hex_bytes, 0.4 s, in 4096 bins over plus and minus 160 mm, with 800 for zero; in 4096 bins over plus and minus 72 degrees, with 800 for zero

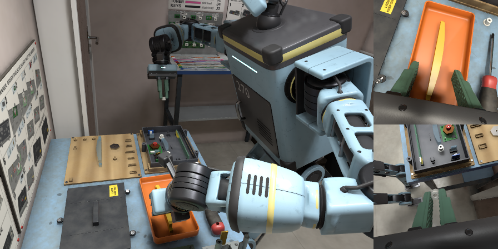R -52 429 996, 15 82 -56, -96 -1 -26, 12. L 0 504 491, -18 82 55, 95 0 32, 56. Base. Camera 1399, 4 48 88, 100 -9 0

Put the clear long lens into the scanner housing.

800800800800800800FFFA4D6DE82F82676D4FA7CF800800800
